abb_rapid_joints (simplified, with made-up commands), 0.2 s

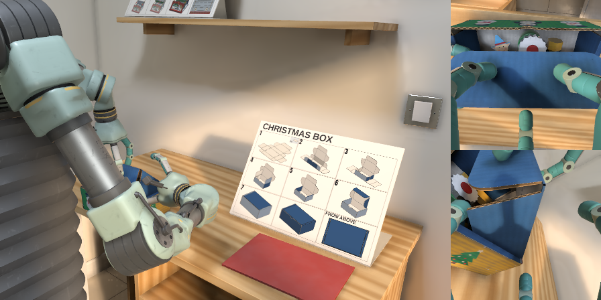R joints 7 30 -24 89 134 -59 -18, 450 -90 119, 33 94 -10, 84 -24 49, 123, tips 0 -71 146, 60 34 146, -60 34 146. L joints 78 17 -103 115 93 -99 75, 403 21 145, 15 0 -99, -53 84 -8, 70, tips 0 42 147, 38 -22 146, -37 -21 146. Torso joints 504. Base. Camera -270 -809 540, 79 53 -31, 57 -82 3
T_ROB_R: MoveAbsJ [7.0,30.2,-24.0,88.6,133.9,-58.6,-17.7], v10, fine, tool0;
T_ROB_R: g_MoveTo 123.5;
T_ROB_R: Set_thumb [0.0,-71.4,146.2];
T_ROB_R: Set_index [60.0,34.4,146.4];
T_ROB_R: Set_middle [-59.7,34.1,146.4];
T_ROB_L: MoveAbsJ [77.5,16.9,-102.9,115.2,93.4,-98.8,75.0], v10, fine, tool0;
T_ROB_L: g_MoveTo 70.3;
T_ROB_L: Set_thumb [0.0,42.5,146.5];
T_ROB_L: Set_index [38.4,-21.7,146.5];
T_ROB_L: Set_middle [-37.2,-21.3,146.4];
Set_torso [504.1];
Set_base [0.0,0.0,0.0];

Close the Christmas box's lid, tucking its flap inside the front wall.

T_ROB_R: MoveAbsJ [4.9,31.6,-22.6,90.2,134.9,-59.3,-18.9], v80, fine, tool0;
T_ROB_R: g_MoveTo 126.7;
T_ROB_R: Set_thumb [0.0,-75.6,145.4];
T_ROB_R: Set_index [60.3,34.5,146.3];
T_ROB_R: Set_middle [-60.0,34.2,146.3];
T_ROB_L: MoveAbsJ [77.5,16.8,-103.1,114.9,93.4,-99.0,75.3], v10, fine, tool0;
T_ROB_L: g_MoveTo 68.5;
T_ROB_L: Set_thumb [0.0,42.4,146.6];
T_ROB_L: Set_index [33.9,-23.5,145.8];
T_ROB_L: Set_middle [-37.0,-20.7,146.4];
Set_base [-0.1,-0.1,0.0];
